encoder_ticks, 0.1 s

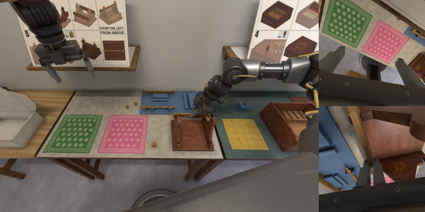R joints 90 57 -107 114 -56 0 71, 470 -296 103, 9 33 -94, -96 27 0, 7. L joints 122 15 -114 76 -83 33 147, 590 183 352, 0 0 -100, 0 -100 0, 110. Torso joints 760. Base. Head -15 50. Camera 125 -20 651, 62 -17 -77, -26 -97 0
3076,2698,830,3350,1413,2044,2854,7,3436,2217,745,2917,1103,2429,3719,110,760,0,0,2048,1877,2617

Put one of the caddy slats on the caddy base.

3075,2695,830,3345,1413,2046,2853,0,3436,2217,745,2917,1103,2429,3719,110,760,0,0,2048,1878,2616
